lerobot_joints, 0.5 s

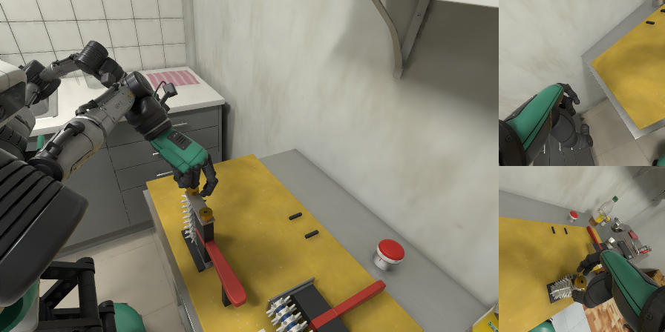R joints 157 31 -116 114 104 -97 115, 433 -120 220, -1 0 -100, 68 -73 -1, 38, tips 14 21 125, 24 73 126, 6 75 125, -10 41 59, -22 40 54. L joints 127 74 -83 131 87 -90 57, 417 219 210, 0 0 -100, -100 0 0, 28, tips 16 -17 107, 16 -77 107, 6 -44 74, -10 -40 66, -22 -39 60. Torso joints 213. Base. Camera 299 -564 613, 42 69 -59, 87 -49 6
{"right_j1.pos": 156.7, "right_j2.pos": 31.5, "right_j3.pos": -115.7, "right_j4.pos": 114.4, "right_j5.pos": 103.8, "right_j6.pos": -97.2, "right_j7.pos": 115.0, "right_grip.pos": 40, "right_thumb_x.pos": 14.0, "right_thumb_y.pos": 20.7, "right_thumb_z.pos": 124.5, "right_index_x.pos": 23.9, "right_index_y.pos": 72.7, "right_index_z.pos": 125.8, "right_middle_x.pos": 5.7, "right_middle_y.pos": 74.6, "right_middle_z.pos": 125.4, "right_ring_x.pos": -9.6, "right_ring_y.pos": 41.1, "right_ring_z.pos": 59.5, "right_little_x.pos": -22.0, "right_little_y.pos": 40.4, "right_little_z.pos": 53.8, "left_j1.pos": 127.1, "left_j2.pos": 74.1, "left_j3.pos": -82.9, "left_j4.pos": 131.4, "left_j5.pos": 87.0, "left_j6.pos": -90.1, "left_j7.pos": 57.1, "left_grip.pos": 29, "left_thumb_x.pos": 15.6, "left_thumb_y.pos": -17.4, "left_thumb_z.pos": 106.7, "left_index_x.pos": 16.2, "left_index_y.pos": -76.7, "left_index_z.pos": 107.4, "left_middle_x.pos": 6.3, "left_middle_y.pos": -43.7, "left_middle_z.pos": 74.2, "left_ring_x.pos": -9.6, "left_ring_y.pos": -39.8, "left_ring_z.pos": 65.9, "left_little_x.pos": -21.6, "left_little_y.pos": -38.6, "left_little_z.pos": 59.9, "t1.pos": 213.3, "forward.pos": 0.0, "left.pos": 0.0, "turn_left.pos": 0.0}

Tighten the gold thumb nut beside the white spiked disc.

{"right_j1.pos": 145.3, "right_j2.pos": 58.6, "right_j3.pos": -103.2, "right_j4.pos": 124.6, "right_j5.pos": 98.0, "right_j6.pos": -72.3, "right_j7.pos": 46.8, "right_grip.pos": 39, "right_thumb_x.pos": 15.3, "right_thumb_y.pos": 20.5, "right_thumb_z.pos": 124.5, "right_index_x.pos": 23.8, "right_index_y.pos": 73.0, "right_index_z.pos": 126.0, "right_middle_x.pos": 6.2, "right_middle_y.pos": 73.5, "right_middle_z.pos": 125.3, "right_ring_x.pos": -9.5, "right_ring_y.pos": 40.4, "right_ring_z.pos": 65.1, "right_little_x.pos": -21.4, "right_little_y.pos": 39.2, "right_little_z.pos": 59.2, "left_j1.pos": 127.0, "left_j2.pos": 74.1, "left_j3.pos": -83.0, "left_j4.pos": 131.3, "left_j5.pos": 86.9, "left_j6.pos": -90.1, "left_j7.pos": 57.0, "left_grip.pos": 29, "left_thumb_x.pos": 16.1, "left_thumb_y.pos": -17.9, "left_thumb_z.pos": 106.8, "left_index_x.pos": 16.2, "left_index_y.pos": -75.9, "left_index_z.pos": 107.8, "left_middle_x.pos": 6.3, "left_middle_y.pos": -43.7, "left_middle_z.pos": 74.0, "left_ring_x.pos": -9.7, "left_ring_y.pos": -40.2, "left_ring_z.pos": 65.1, "left_little_x.pos": -21.5, "left_little_y.pos": -38.6, "left_little_z.pos": 59.9, "t1.pos": 213.2, "forward.pos": 0.0, "left.pos": 0.0, "turn_left.pos": 0.0}
